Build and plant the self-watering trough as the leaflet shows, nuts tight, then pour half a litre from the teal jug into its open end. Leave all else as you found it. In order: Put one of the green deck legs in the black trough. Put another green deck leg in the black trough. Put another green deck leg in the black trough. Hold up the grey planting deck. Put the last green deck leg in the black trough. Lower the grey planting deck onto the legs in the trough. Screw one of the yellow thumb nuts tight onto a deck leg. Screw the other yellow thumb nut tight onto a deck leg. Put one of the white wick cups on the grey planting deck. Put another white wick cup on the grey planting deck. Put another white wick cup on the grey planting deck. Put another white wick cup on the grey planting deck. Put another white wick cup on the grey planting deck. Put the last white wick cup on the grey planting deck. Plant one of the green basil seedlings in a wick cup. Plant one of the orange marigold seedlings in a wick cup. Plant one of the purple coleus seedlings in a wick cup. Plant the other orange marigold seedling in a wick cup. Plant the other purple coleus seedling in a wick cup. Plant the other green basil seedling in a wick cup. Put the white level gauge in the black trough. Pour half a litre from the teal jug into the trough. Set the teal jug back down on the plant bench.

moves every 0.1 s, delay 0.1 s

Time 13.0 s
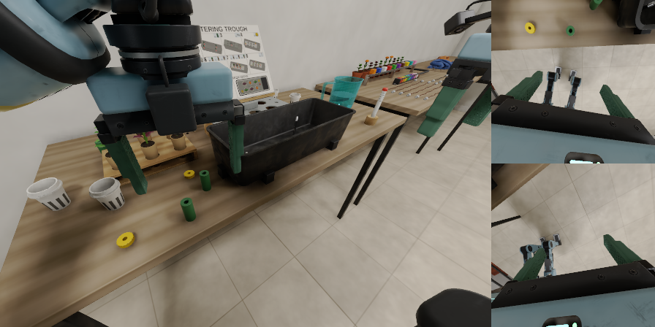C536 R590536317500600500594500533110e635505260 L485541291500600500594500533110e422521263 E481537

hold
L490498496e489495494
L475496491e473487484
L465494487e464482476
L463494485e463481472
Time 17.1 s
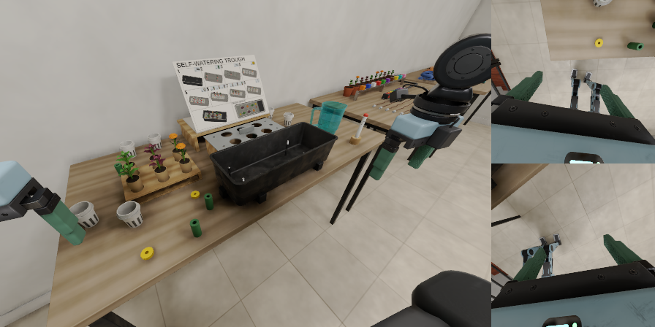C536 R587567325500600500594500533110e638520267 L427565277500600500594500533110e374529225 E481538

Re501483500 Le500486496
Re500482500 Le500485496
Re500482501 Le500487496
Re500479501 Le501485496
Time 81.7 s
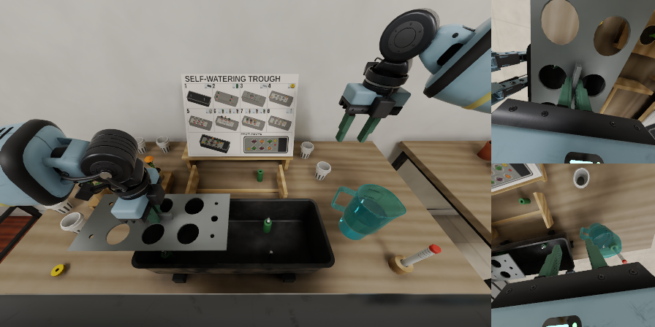C545 R569571337497600499600503501046e622534282 L447607301500600500499500600007e376544273 E500546

R500497501501500497500
R500498501
hold
hold
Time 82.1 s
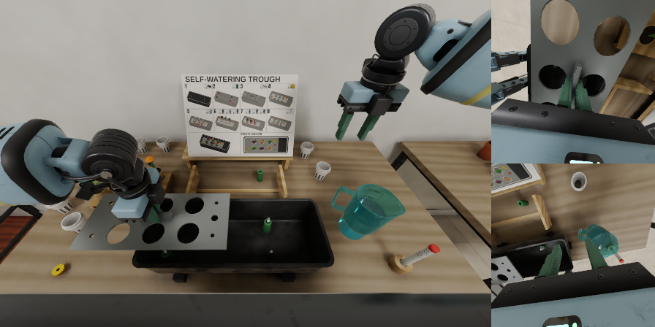C545 R569570338500600500600500501046e620532283 L446607301500600500499500600007e376544273 E500546

hold
R493504503
R485510507
R478514511
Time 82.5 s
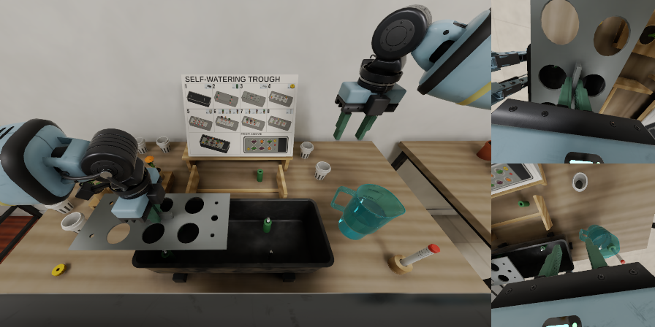C545 R567571339500600500600500501046e619532283 L446607301500600500499500600007e375544273 E500546

R475516513
R470519515
R467523516
R466524516e471506518
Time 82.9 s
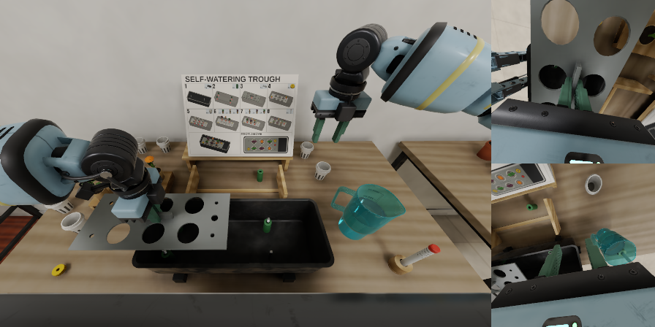C545 R557578344500600500600500501046e611534290 L446607301500600500499500600007e376544273 E500546

R466524517
R465523517
R465523517
R466523517
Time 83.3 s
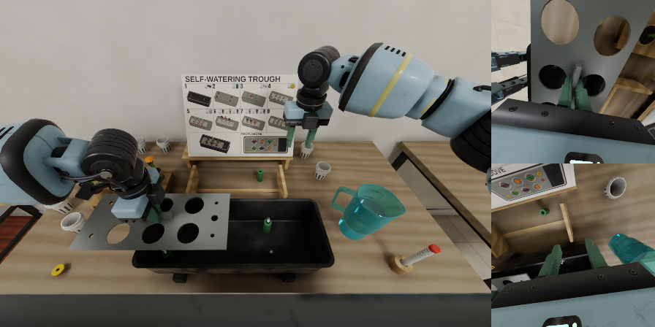C545 R540589352500600499600500501046e598538298 L446607301500600500499500600007e376544273 E500546

R467523517
R467524517
R468525517
R472529515
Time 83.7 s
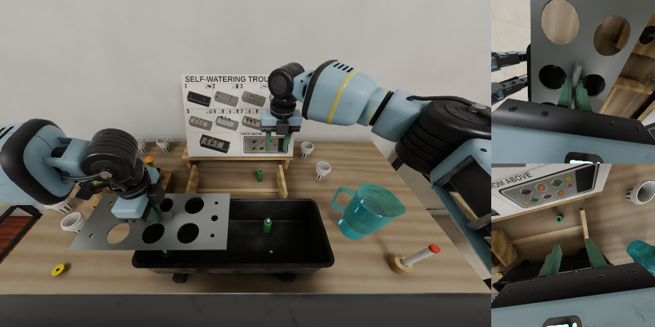C545 R526599359500600499600500501046e581544303 L446607301500600500499500600007e376544273 E500546

R478532513e467514502
R487532510
R494530507
R499527504
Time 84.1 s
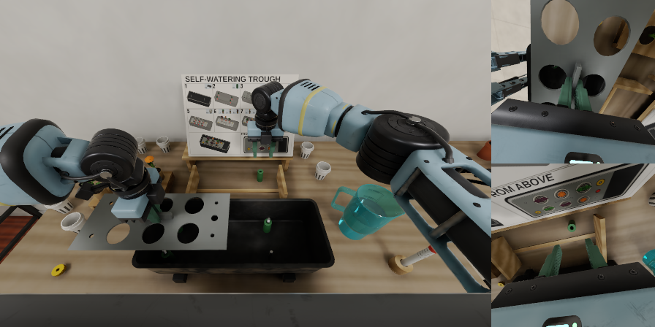C545 R518613364500600499600500501046e566550304 L447607301500600500499500600007e376544273 E500546

R500523503
R500518503
R500514503
R501508502
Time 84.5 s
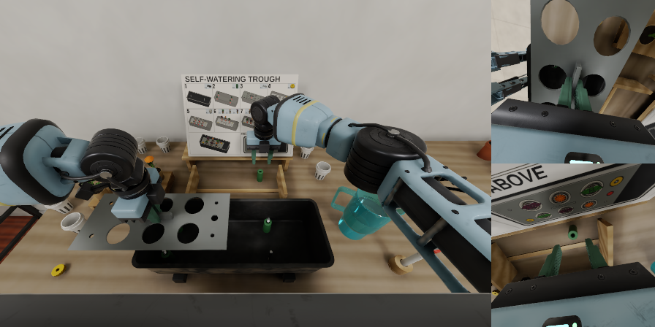C545 R518622366500600500600500501046e562556303 L446607301500600500499500600007e376544273 E500546

hold
hold
hold
R500507500500500500503
R500515500500500500497
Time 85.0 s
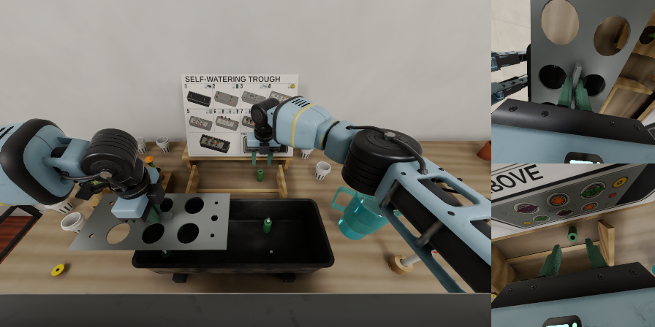C545 R518623366500600500600500501048e562557303 L446607301500600500499500600007e376544273 E500546

R500522500
R500523501500500500497
R500522501
R499520500
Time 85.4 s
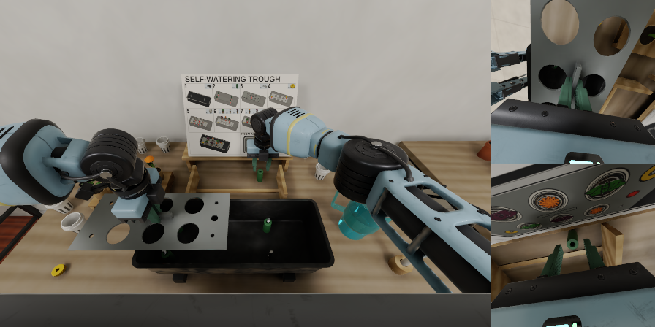C545 R518633366500600500600500501041e559562302 L446607301500600500499500600007e376544273 E500546

R500516500
R500512500
R500506500
hold
